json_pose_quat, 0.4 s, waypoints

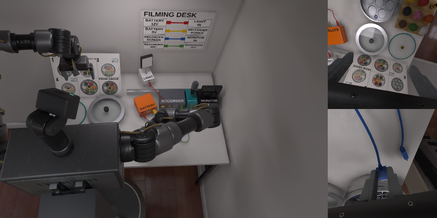R 252 -257 83, -9 37 -92, -98 -22 1, 19. L 457 10 474, 0 0 -100, 0 100 0, 110. Base. Camera -246 -240 1381, 49 -12 -87, -11 -99 8
{"right": {"position": [0.252, -0.257, 0.083], "rotation": [0.118, -0.764, 0.615, 0.154], "gripper": 0.019}, "left": {"position": [0.457, 0.010, 0.474], "rotation": [0.001, 0.002, -1.000, 0.000], "gripper": 0.110}, "base": [0.000, 0.000, 0.000]}

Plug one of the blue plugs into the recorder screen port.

{"right": {"position": [0.316, -0.316, 0.131], "rotation": [0.159, -0.597, 0.775, 0.136], "gripper": 0.010}}
